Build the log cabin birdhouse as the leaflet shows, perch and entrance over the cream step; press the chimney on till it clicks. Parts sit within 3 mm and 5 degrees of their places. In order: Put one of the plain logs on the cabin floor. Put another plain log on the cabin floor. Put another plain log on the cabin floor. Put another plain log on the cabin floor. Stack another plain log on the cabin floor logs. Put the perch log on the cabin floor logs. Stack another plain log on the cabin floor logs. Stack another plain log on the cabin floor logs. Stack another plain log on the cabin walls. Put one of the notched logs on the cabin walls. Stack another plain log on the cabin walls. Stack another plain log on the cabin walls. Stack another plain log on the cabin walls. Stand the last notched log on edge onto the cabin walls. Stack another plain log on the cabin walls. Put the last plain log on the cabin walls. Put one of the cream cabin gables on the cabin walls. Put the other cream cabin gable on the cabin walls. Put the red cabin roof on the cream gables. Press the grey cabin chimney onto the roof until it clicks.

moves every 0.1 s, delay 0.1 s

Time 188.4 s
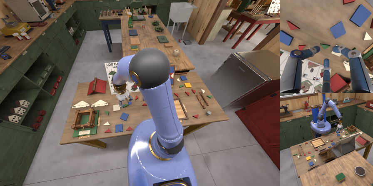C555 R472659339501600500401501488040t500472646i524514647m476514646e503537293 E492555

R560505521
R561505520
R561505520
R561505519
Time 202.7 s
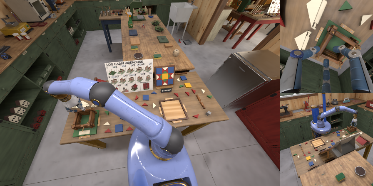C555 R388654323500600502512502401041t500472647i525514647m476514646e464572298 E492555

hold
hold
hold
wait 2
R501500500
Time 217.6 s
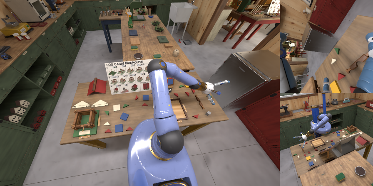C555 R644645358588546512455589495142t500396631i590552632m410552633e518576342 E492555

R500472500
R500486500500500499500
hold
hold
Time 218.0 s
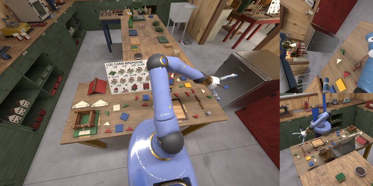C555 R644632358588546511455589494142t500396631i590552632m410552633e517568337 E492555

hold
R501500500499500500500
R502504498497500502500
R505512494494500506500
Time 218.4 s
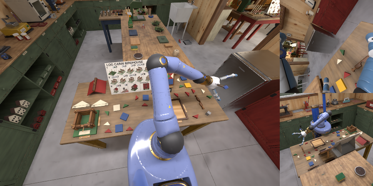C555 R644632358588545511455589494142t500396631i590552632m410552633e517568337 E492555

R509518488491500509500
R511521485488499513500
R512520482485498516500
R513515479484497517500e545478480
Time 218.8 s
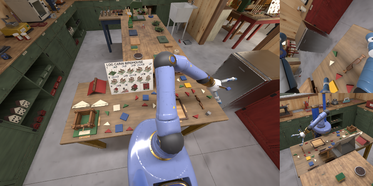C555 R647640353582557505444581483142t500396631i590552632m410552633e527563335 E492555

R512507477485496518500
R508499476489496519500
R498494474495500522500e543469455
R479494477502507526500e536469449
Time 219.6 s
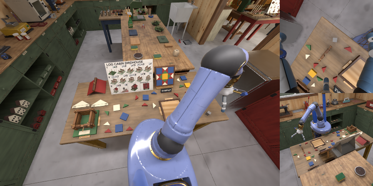C555 R636640336530595494407528477142t500396631i590552632m410552633e556541303 E492555

R458465495504505518500e495487467
R465468496503503514500e494490474
R473475496502502510500e494493482
R482483497501502507500e496496489
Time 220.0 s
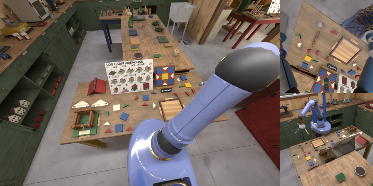C555 R617625334507600499401506486142t500396631i590552632m410552633e553534287 E492555

R491492499500501504500
R497499500
R499501501
hold
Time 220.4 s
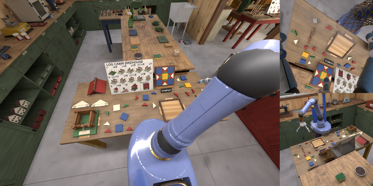C555 R612620333501600500401501487142t500396631i590552632m410552633e552533284 E492555

hold
R508512505
R516525511500500499500
R524536516500500498500
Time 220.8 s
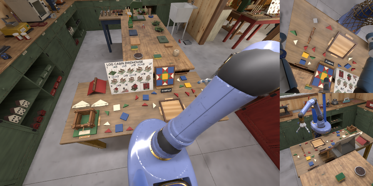C555 R615624335501600500401501487142t500396631i590552632m410552633e554533286 E492555

R527542518501500497500
R529546520501500496500
R530548520501500496500
R530548520501500496500
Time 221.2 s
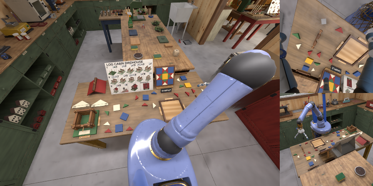C555 R626643343504600500401504487142t500396631i590552632m410552633e566542296 E492555

R531547520501500495500
R530547520502500495500
R529547520502500496500
R527543518501500496500
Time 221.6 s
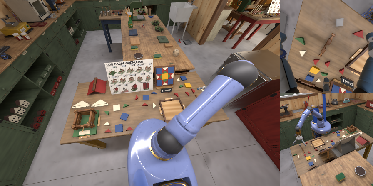C555 R639663351509600501401509487142t500396631i590552632m410552633e578556307 E492555

R524537515501500496500
R516525511
R509513506501500498500
R504505503501500498500
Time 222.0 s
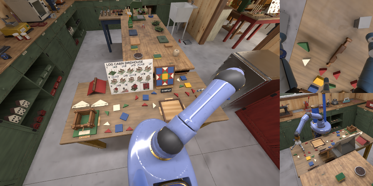C555 R648676357511599501401511487142t500396631i590552632m410552633e586570313 E492555

R502502501
R501501500
hold
hold
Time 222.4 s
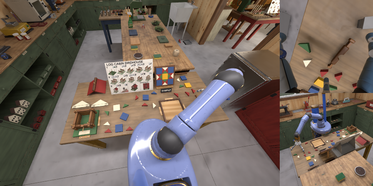C555 R649678358513599502402513487142t500396631i590552632m410552633e587572314 E492555

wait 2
R498513501
R497525502
R498526502
R499520501
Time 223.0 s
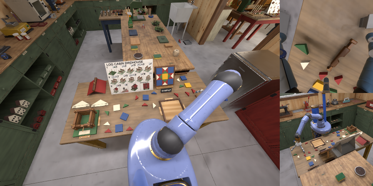C555 R648683358513599502402513487142t500396631i590552632m410552633e588575315 E492555

R500511500
hold
hold
hold
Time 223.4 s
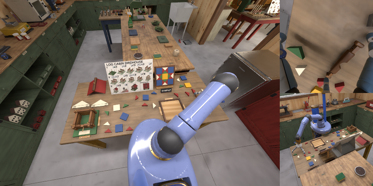C555 R648689358513599502402513487142t500396631i590552632m410552633e589578316 E492555

hold
R500500500t500503503i498498502m503499502
Rt500509507i493495506m508496506
Rt500512509i490494508m511494508
Rt500505504i491495507m509495507
Rt500504503m505497504
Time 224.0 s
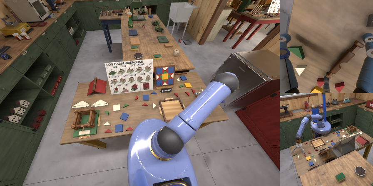C555 R648689358513599502402513487142t500404638i584549637m416548637e589578316 E492555

Rt500501500i494497503m504498502
Rt500509504i484491508m515492507
Rt500517506i472485510m526486510
Rt500521507i465482511m534483511
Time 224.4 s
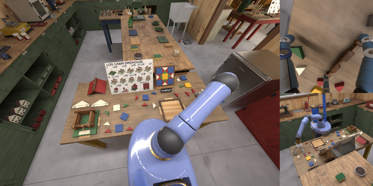C555 R648689358513599502402513487142t500409641i581545640m418545640e589578316 E492555

hold
Rt500506502i469490509m531490509
Rt500481495i502505499m500504500
Rt500480494i502507499m500506500
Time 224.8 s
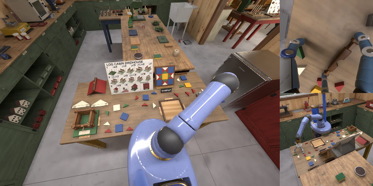C555 R648689358513599502402513487142t500429647i579536642m419537642e589578316 E492555

Ri501508499m501507500
Ri498507500m503506501
Ri496506500m505506501
Ri494506501m506506501
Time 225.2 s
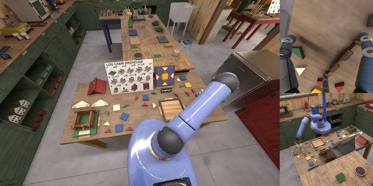C555 R648689358513599502402513487142t500409642i583544640m417544640e589578316 E492555

Ri493504501m507504501
Ri492502502m507501502
Ri492500503m508499503
Ri492498504m508498504
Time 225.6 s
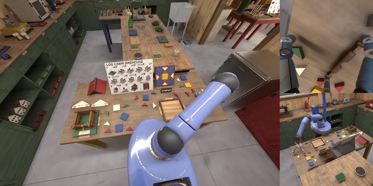C555 R648689358513599502402513487142t500409641i582550638m418550638e589578316 E492555

Ri491497505m509497505
R500499500i490496505m510496505
R500498500i490495506m510495506
Ri489495506m511495506
R500499500i489495506
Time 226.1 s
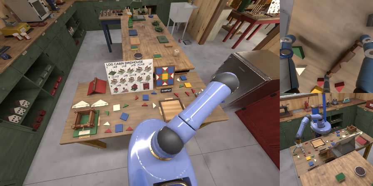C555 R648689358513599502402513487142t500409641i582548639m419548639e589578316 E492555

R500499500i488496506m512496506
R500494500
R500484500i487497506m513497506
R493477501
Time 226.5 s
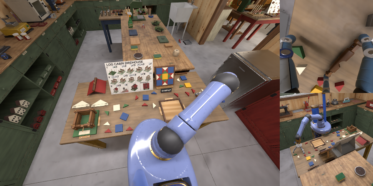C555 R648688358513599502402513487142t500409641i581546640m419545640e589577316 E492555

R475478503i486497507m514497506
R457482506
R445487507i485497507m515497507
R439489508i484497507
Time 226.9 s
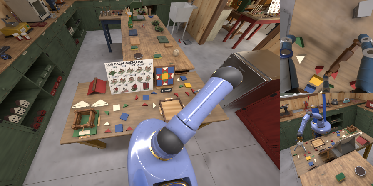C555 R638679359514599502402514488142t500409641i581545641m419545640e582567315 E492555

R437490509m516498507e461475507
R437490509i483497506m517498507
R437490508
R438490507i483498506m518497507
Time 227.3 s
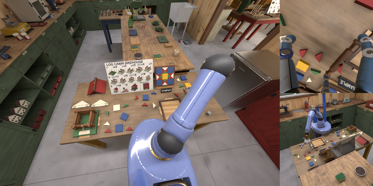C555 R615675362514599502402514488142t500409641i581545641m419545640e565555317 E492555

R438491506i483498506m519497507
R437491504i482498507
R437490502m520498507
R437490499i481498507
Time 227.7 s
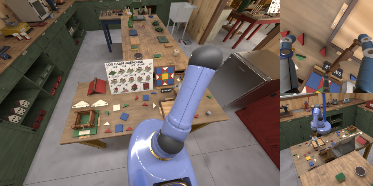C555 R585670365514599502402514488142t500409641i581545640m419545641e549547316 E492555

R438490495i480498507m520498507
R439490491
R439490488i479498508m521498507e469488484
R439490485
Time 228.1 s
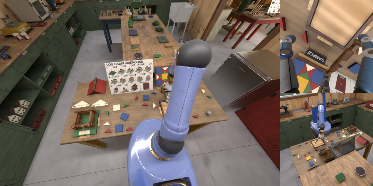C555 R558665363514599502402514488142t500409641i581546640m420545641e535541311 E492555

R440490482i478498508
R441490480i477497508m522498507
R441490478
R441490477i476496509m522499507
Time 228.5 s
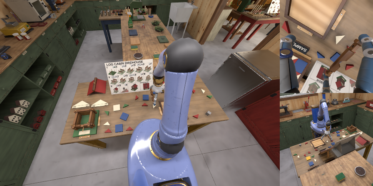C555 R532661355514599502402514488142t500409641i581546640m420545641e524536302 E492555

R441490476
R442490477i475496508m523498507
R442490477i475496509
R441490476500496497500i475496509m524498508
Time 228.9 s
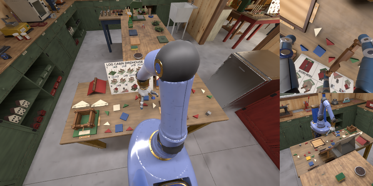C555 R507657345514599502402514488142t500409641i581546640m420546640e517534294 E492555

R440490476503488489500i475497508
R439491475505481482500i474496509m525497509
R439492474507477478500
R439492474510475477500m526496509e448518490
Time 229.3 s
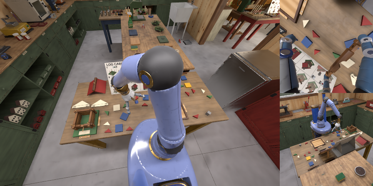C555 R482652335529595510409530473142t500409641i580546641m419547640e506535290 E492555

R440492474512474478500i473496508m527496509e446523484
R441492473515474479500
R442492473517474480500m528495509
R442493473519475481500i473497508m529495510
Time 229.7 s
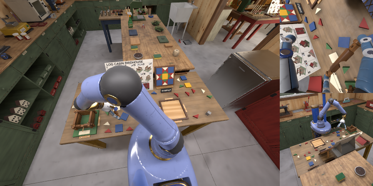C555 R456648324549577541439563452142t500409641i580545641m419547640e484544283 E492555

R443494473521475483500
R444495473522474485500m530495510
R445496474524473487500i472497509m530494510
R444499475525473490500m531494510
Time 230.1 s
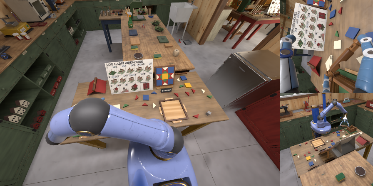C555 R431644314543547577476588459142t500409641i580545641m419547640e465559270 E492555

R444502475526474493500
R446505476527474495500m531494510
R449508478526474497500i470496509
R457509482522478499500m531494509
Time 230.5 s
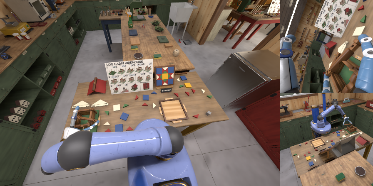C555 R406643303512510599498600490142t500409641i581546640m420546641e454578252 E492555

R472508489515485500500
R485506496508491500500i469496509m532494509
R494504500
Ri468496509
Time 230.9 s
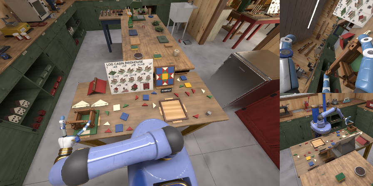C555 R392646297489487599498599513142t500409641i581546640m420545641e452592244 E492555

Ri467496510
hold
Ri467495510m533494510
Ri466495510
Rm533494509
Ri465495510
hold
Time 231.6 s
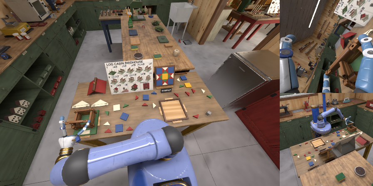C555 R391646298488487598498599513142t500409641i581546640m420545641e451593244 E492555

Rm534495509
R501502500i464495510
R501506499501499499500
R502509498501498498500i463494510
R502510498
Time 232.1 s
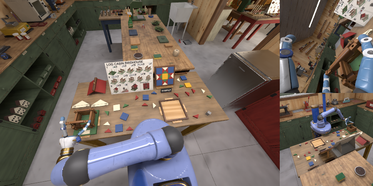C555 R392648297487486598499599514142t500409641i581546640m420545641e451593244 E492555

R502510499i462494510
R501509499m535495509
R500508500
R500508500i461494510
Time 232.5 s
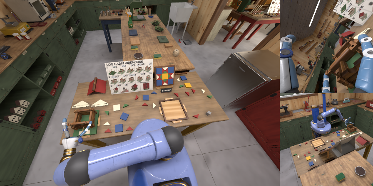C555 R392652297486486598499599514142t500409641i581546640m420545641e451596243 E492555

R500506500
R500503500i460494510
Rm536495509
hold
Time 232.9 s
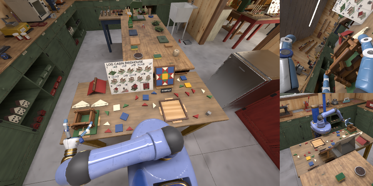C555 R392654297486486598499599514142t500409641i580546640m420545641e450599243 E492555

Ri459494510
R501502500
R501508500
R500511500i458493510m537496509
R500510500
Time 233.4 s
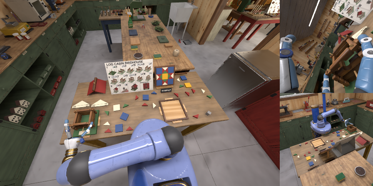C555 R392657297486486598499599514142t500409641i580546641m420545641e450600243 E492555

R500507500
R500504500i457493510
Rm538496509
hold
Ri456494509
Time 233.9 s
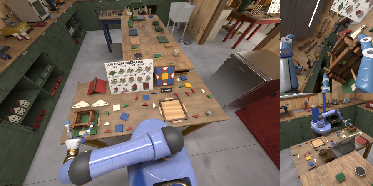C555 R392659297486486598499599514142t500409641i580545641m420545641e450603243 E492555

Rt500495497i461497508m533499507
Rt500490492i469501505m526503504
Rt500488491i475504505m521506504
Rt500492493i478505504m519507504
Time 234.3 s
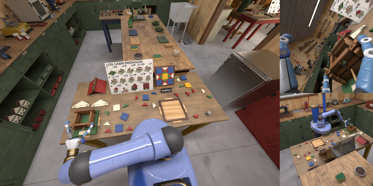C555 R392659297486486598499599514142t500402636i579546640m419546639e450603243 E492555

Ri481506504m517507504
Ri483506504m515508503
Ri486507503m513508502
Ri488507502m511507502
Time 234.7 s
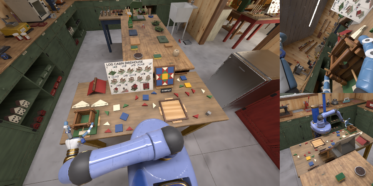C555 R392659297486485598499599515142t500396631i579548639m419550638e449603243 E492555

Ri490506502m510506502
Ri492507501m508506501
Ri494507500m505504501
Ri495506500m503503501
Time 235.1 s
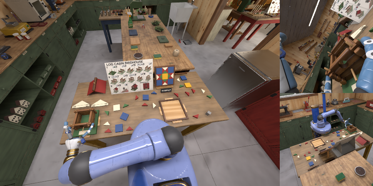C555 R392659297486486598499599514142t500396631i580554637m420555636e450603243 E492555

Ri497504500m501502500
Ri500503500m500501500
Ri501501499m499500499
Ri502499499m498499499
Ri503498499m497499499
